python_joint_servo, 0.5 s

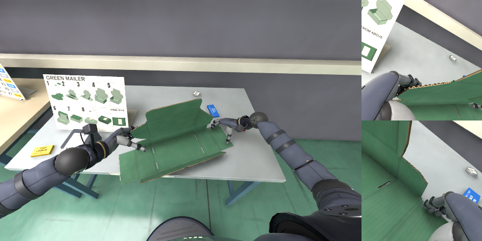R joints 14 46 -17 92 72 -57 -15, 524 -297 17, -6 25 -97, 90 44 5, 96, tips 15 -12 123, 21 106 124, 4 107 125, -13 107 121, -28 103 103. L joints 34 62 -57 131 34 -35 112, 454 88 174, 6 -88 -48, -97 -17 19, 96, tips 15 12 123, 21 -106 124, 4 -106 126, -13 -107 121, -28 -105 102. Torso joints 692. Base. Head -10 48. Camera 123 -11 622, 66 -12 -74, -17 -98 0
right.servo_j([0.248, 0.809, -0.297, 1.597, 1.256, -0.996, -0.264])
right.gripper.move(0.096)
right.move_thumb(0.015, -0.012, 0.123)
right.move_index(0.021, 0.106, 0.124)
right.move_middle(0.004, 0.107, 0.125)
right.move_ring(-0.013, 0.107, 0.121)
right.move_little(-0.028, 0.103, 0.103)
left.servo_j([0.590, 1.080, -0.989, 2.279, 0.590, -0.618, 1.958])
left.gripper.move(0.096)
left.move_thumb(0.015, 0.012, 0.123)
left.move_index(0.021, -0.106, 0.124)
left.move_middle(0.004, -0.106, 0.126)
left.move_ring(-0.013, -0.107, 0.121)
left.move_little(-0.028, -0.105, 0.102)
torso.move(0.692)
base.move(0.000, 0.000, 0.000)
head.move(-0.174, 0.839)

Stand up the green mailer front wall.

right.servo_j([0.243, 0.791, -0.307, 1.557, 1.260, -0.986, -0.289])
right.gripper.move(0.089)
right.move_thumb(0.013, -0.007, 0.124)
right.move_middle(0.001, 0.104, 0.126)
right.move_little(-0.028, 0.104, 0.103)
left.servo_j([0.396, 1.054, -0.952, 2.380, 0.309, -0.671, 2.050])
left.move_middle(0.005, -0.105, 0.126)
left.move_ring(-0.013, -0.105, 0.123)
torso.move(0.691)
head.move(-0.173, 0.838)
